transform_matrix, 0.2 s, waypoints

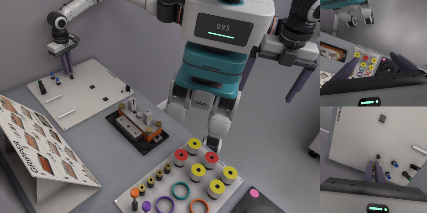R 223 -670 882, 0 -1 -100, 97 -25 1, 11. L 407 167 1174, 0 0 -100, 0 100 0, 128. Base. Camera 1012 -13 1613, -69 -15 -71, -29 95 8
right matrix: 0.246 0.969 0.003 0.223 0.969 -0.246 -0.007 -0.670 -0.006 0.005 -1.000 0.882; gripper: 0.011
left matrix: -1.000 0.000 0.000 0.407 0.000 1.000 -0.001 0.167 0.000 -0.001 -1.000 1.174; gripper: 0.128
base: 0.000 0.000 0.000

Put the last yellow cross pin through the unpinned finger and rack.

right matrix: 0.246 0.969 0.004 0.222 0.969 -0.246 0.000 -0.669 0.001 0.004 -1.000 0.880; gripper: 0.000
